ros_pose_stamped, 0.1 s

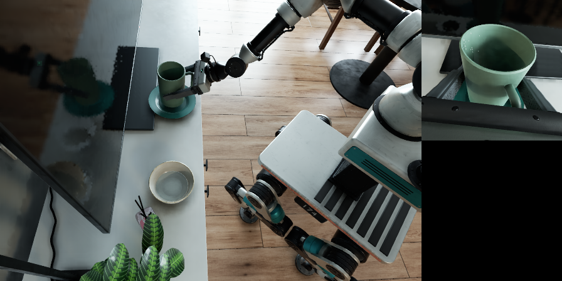R 686 231 94, 67 54 -51, 63 -78 0, 97. Camera 157 693 851, 29 -44 -85, -74 -67 10
pose: {position: {x: 0.6858, y: 0.2314, z: 0.0942}, orientation: {x: -0.819, y: -0.291, z: -0.466, w: 0.166}}
gripper: {position: 0.0966}

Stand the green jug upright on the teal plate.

pose: {position: {x: 0.6858, y: 0.2314, z: 0.0792}, orientation: {x: -0.819, y: -0.291, z: -0.467, w: 0.167}}
gripper: {position: 0.0868}
